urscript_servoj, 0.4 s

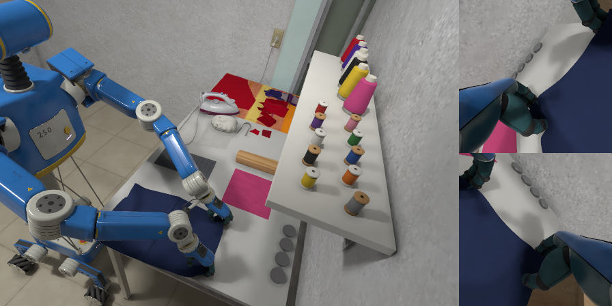R joints 78 33 -81 48 70 -55 37, 773 -176 24, -12 -10 -99, 99 -1 -12, 35, tips 15 22 124, 21 71 125, 4 71 125. L joints 86 14 -95 37 67 -52 54, 778 28 21, 1 15 -99, -100 -2 -1, 29, tips 15 -25 124, 21 -69 125, 4 -69 125. Torso joints 542. Base. Camera 843 -543 917, -10 73 -68, 94 29 16
servoj([1.3694, 0.5835, -1.4206, 0.8379, 1.2193, -0.9628, 0.6499]) # right
rq_move(163) # right
set_thumb([0.015, 0.022, 0.124]) # right
set_index([0.021, 0.071, 0.125]) # right
set_middle([0.004, 0.071, 0.125]) # right
servoj([1.5021, 0.2407, -1.6527, 0.6498, 1.1771, -0.9155, 0.9486]) # left
rq_move(178) # left
set_thumb([0.015, -0.025, 0.124]) # left
set_index([0.021, -0.069, 0.125]) # left
set_middle([0.004, -0.069, 0.125]) # left
set_torso([0.542])
set_base([0.000, 0.000, 0.0000])

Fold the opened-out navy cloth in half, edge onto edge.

servoj([1.3635, 0.5395, -1.3962, 0.7325, 1.2508, -0.9346, 0.5672]) # right
rq_move(194) # right
set_thumb([0.015, 0.028, 0.124]) # right
set_index([0.021, 0.065, 0.125]) # right
set_middle([0.004, 0.067, 0.125]) # right
servoj([1.4797, 0.2068, -1.5925, 0.5177, 1.2456, -0.8653, 0.7976]) # left
rq_move(205) # left
set_thumb([0.015, -0.034, 0.123]) # left
set_index([0.021, -0.063, 0.124]) # left
set_middle([0.004, -0.063, 0.124]) # left
set_base([0.000, 0.000, -0.0002])
